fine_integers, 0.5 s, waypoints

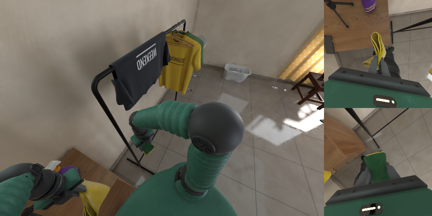R 342 -170 211, 0 1 -100, -1 -100 -1, 52. L 343 150 284, 0 1 -100, 0 -100 -1, 8. Base. Head -43 49. Camera 87 -69 841, 48 -44 -76, -68 -73 -1
34235,-16979,21097,-31341,220,52,5167,34331,14965,28361,-31317,-10,-12,849,0,0,0,-7519,8509

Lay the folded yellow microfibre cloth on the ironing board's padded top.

34429,-15734,21207,-31494,209,93,5043,34410,16258,28152,-31502,133,-4,434,-243,-5728,-475,-7503,8513
